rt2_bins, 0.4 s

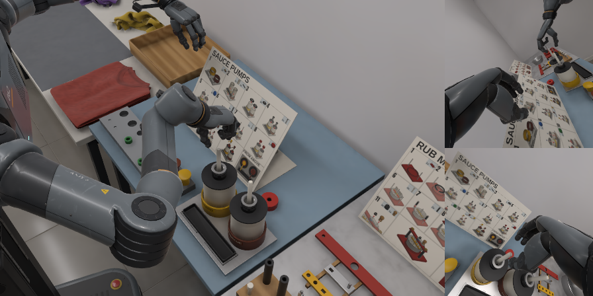R 548 -50 1161, 4 1 -100, 97 25 4, 40, tips 16 18 123, 26 75 125, 6 75 125, -13 40 67. L 595 315 1204, 18 -32 -93, -46 81 -37, 34, tips 16 -21 124, 26 -72 125, 6 -72 125, -13 -40 66. Base. Camera 295 -784 1967, 23 63 -74, 94 -35 0

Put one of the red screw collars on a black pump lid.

0 128 128 128 128 128 128 148 128 128 128 128 128 128 128 128 128 128 128 128 120 128 128 128 128 128 164 128 128 128 128 128 128 128 128 128 128 128 128 134 128 128
